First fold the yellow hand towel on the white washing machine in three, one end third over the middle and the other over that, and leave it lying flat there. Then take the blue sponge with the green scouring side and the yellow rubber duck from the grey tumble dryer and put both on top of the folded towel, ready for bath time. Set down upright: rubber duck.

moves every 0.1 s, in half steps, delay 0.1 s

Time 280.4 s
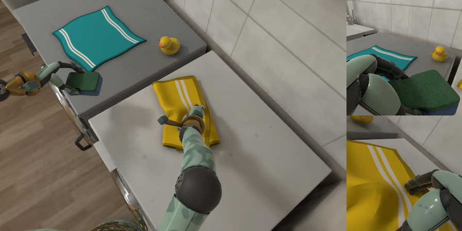C564 R521675329482596523562494578081t513493602i518589604m503589605e514598260 L438648345574567503500504400050t513494604i518432606m504431605e377601278

R505506507507528507500
R505504507509528508500
R503504508509528508500
R503506508507528507500
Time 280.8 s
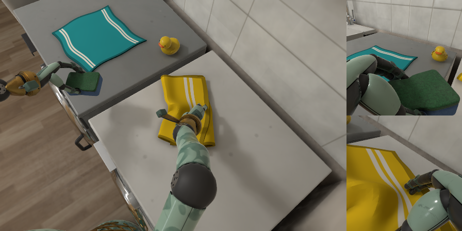C564 R522675332482593532577493563081t514493602i518589604m503589605e513599262 L438648345574567503500504400050t513494604i518432606m504431605e377601278

R503504506507528507500t500501500
R503504503506522505500m499501500
hold
hold
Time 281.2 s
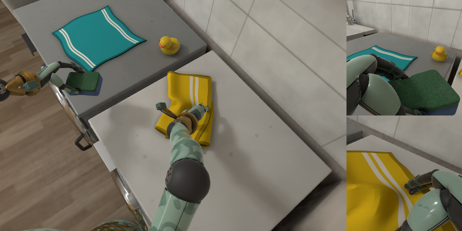C564 R522675334485591540588494547081t514493602i518589604m504589605e511600264 L438648345574567503500504400050t513494604i518432606m504431605e376601278

hold
hold
Rt499501500
Rm498501500
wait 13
Rt499501501
hold
hold
hold
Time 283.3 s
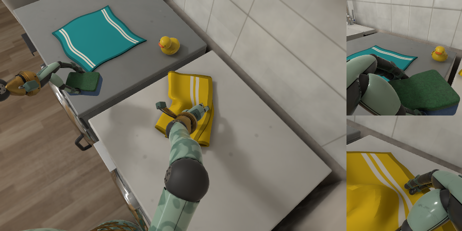C564 R522675334485590540588494547081t513493603i518589604m503590605e511600264 L438648345574567502500504400050t513494604i518432606m504431605e376601278

hold
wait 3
R504506504504502501500t498501500
R511506518512504505500
R515508528516506506500t499501500
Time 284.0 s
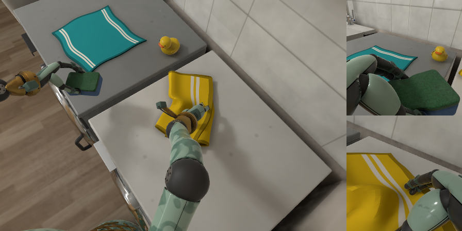C564 R523675335485589542588493546081t513493603i518589604m503590605e511601264 L438648344574567503500504400050t513494604i518432606m504431605e376601278

R517510532517506508500
R517510532517504508500m500501500
R517508532517504508500
R516508533519506509500
